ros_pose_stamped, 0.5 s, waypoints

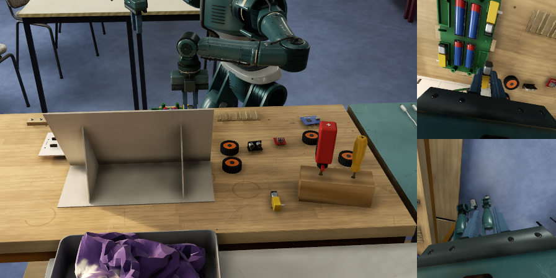R 343 -192 203, 0 0 -100, -1 -100 0, 30. L 399 338 118, 0 0 -100, -89 46 0, 18. Base. Camera 1021 1509 844, -43 -73 -54, -86 51 0
right_pose: {position: {x: 0.3426, y: -0.1915, z: 0.2029}, orientation: {x: -1.000, y: 0.003, z: 0.001, w: 0.002}}
right_gripper: {position: 0.0300}
left_pose: {position: {x: 0.3993, y: 0.3384, z: 0.1182}, orientation: {x: 0.519, y: -0.854, z: -0.001, w: 0.001}}
left_gripper: {position: 0.0180}
base: {forward: 0.0000, left: 0.0000, turn_left: 0.000}

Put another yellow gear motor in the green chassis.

right_pose: {position: {x: 0.3424, y: -0.1913, z: 0.2036}, orientation: {x: -1.000, y: 0.003, z: 0.001, w: 0.002}}
left_pose: {position: {x: 0.4079, y: 0.3288, z: 0.0876}, orientation: {x: 0.522, y: -0.853, z: 0.001, w: 0.000}}
left_gripper: {position: 0.0120}
base: {forward: 0.0000, left: 0.0001, turn_left: 0.000}
